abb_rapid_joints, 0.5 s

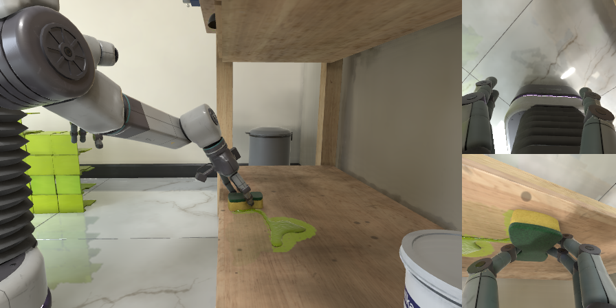R joints 34 11 -30 78 -16 -58 -29, 681 -245 27, 46 -20 -87, 39 92 0, 38, tips 0 -35 146, 12 23 147, -12 18 147. L joints 72 40 -82 119 -134 87 -12, 407 79 178, 0 0 -100, 0 -100 0, 126, tips 0 75 145, 12 -74 147, -12 -74 147. Torso joints 5. Camera 139 -709 278, 72 67 -18, 69 -73 0
T_ROB_R: MoveAbsJ [33.7,10.8,-29.8,78.5,-15.9,-58.3,-28.9], vmax, fine, tool0;
T_ROB_R: g_MoveTo 38.2;
T_ROB_R: Set_thumb [0.0,-34.7,145.7];
T_ROB_R: Set_index [11.5,23.1,147.1];
T_ROB_R: Set_middle [-11.5,18.1,146.7];
T_ROB_L: MoveAbsJ [72.4,39.5,-81.7,119.2,-133.7,87.2,-12.1], vmax, fine, tool0;
T_ROB_L: g_MoveTo 126.1;
T_ROB_L: Set_thumb [0.0,75.1,145.4];
T_ROB_L: Set_index [11.5,-74.1,146.5];
T_ROB_L: Set_middle [-11.5,-74.1,146.5];
Set_torso [4.8];

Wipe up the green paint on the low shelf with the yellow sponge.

T_ROB_R: MoveAbsJ [30.6,15.6,-29.9,83.1,-11.5,-55.6,-34.7], vmax, fine, tool0;
T_ROB_R: g_MoveTo 24.6;
T_ROB_R: Set_thumb [0.0,-29.1,144.7];
T_ROB_R: Set_index [11.5,19.7,146.2];
T_ROB_R: Set_middle [-11.5,16.2,146.3];
